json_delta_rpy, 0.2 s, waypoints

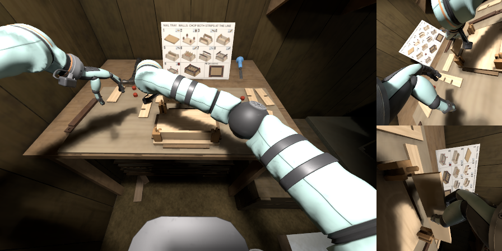R 592 21 116, 2 -59 -80, 100 0 2, 4, tips 13 30 104, 20 46 105, 5 47 105. L 515 269 183, 1 -1 -100, -87 50 -1, 66, tips 12 0 105, 20 -79 105, 6 -79 105. Base. Head 1 42. Camera 153 3 463, 63 1 -77, 1 -100 0

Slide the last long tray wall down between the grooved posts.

{"right": {"position": {"x": 0.2, "y": -0.8, "z": -2.6}, "rotation": {"roll": -1.0, "pitch": -1.5, "yaw": 0.0}, "grip": 0.00, "thumb": {"thumb_x": 2.3, "thumb_y": 17.5, "thumb_z": -7.6}, "index": {"index_x": -2.1, "index_y": -8.6, "index_z": -3.4}, "middle": {"middle_x": -0.2, "middle_y": -8.6, "middle_z": -4.4}}, "left": {"position": {"x": -0.1, "y": 0.2, "z": 0.0}, "grip": 0.83, "thumb": {"thumb_x": 0.0, "thumb_y": 0.8, "thumb_z": -0.1}, "index": {"index_x": 0.0, "index_y": 0.4, "index_z": 0.0}, "middle": {"middle_x": 0.0, "middle_y": 0.4, "middle_z": 0.0}}, "base": {"forward": 0.1, "left": 0.0, "turn_left": 0.0}, "head": {"pan": 0.1, "tilt": 0.0}}
